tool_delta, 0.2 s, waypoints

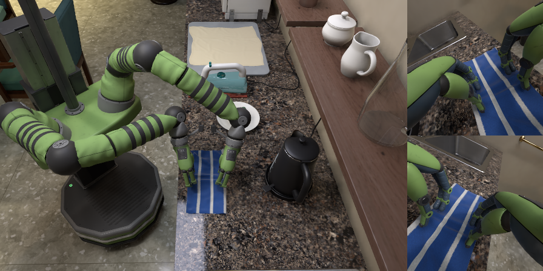R -35 965 631, 18 98 4, 3 4 -100, 33, tips 15 18 147, 23 64 144, 6 67 144. L 71 966 630, -18 98 5, 8 -4 100, 32, tips 15 -17 147, 23 -65 144, 6 -64 144. Camera 991, 1 76 65, 100 -1 0

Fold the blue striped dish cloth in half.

R500501499502500500493t500503500i500495500m500495500 L499498500498500500491t500495500i500505500m500505500
